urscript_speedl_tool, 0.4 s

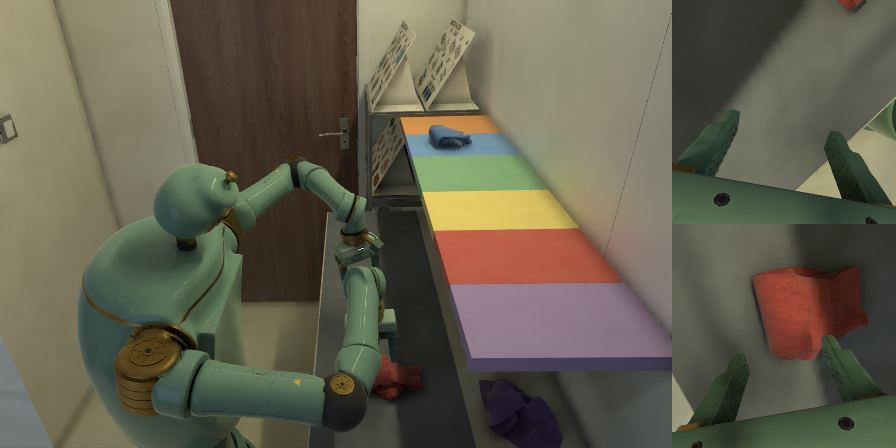R 65 825 843, 13 99 0, 99 -13 -3, 66. L 44 767 1065, 13 99 -7, -90 8 -43, 78. Base. Camera 1767, -2 49 87, 100 3 0

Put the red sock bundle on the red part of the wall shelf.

speedl(in_tool([0.026, -0.003, 0.099, -0.02, -0.04, -0.03]), a=5) # right
rq_move(95) # right
speedl(in_tool([-0.010, -0.002, -0.005, 0.00, 0.00, -0.14]), a=5) # left
rq_move(63) # left
set_base([0.000, 0.000, 0.000])
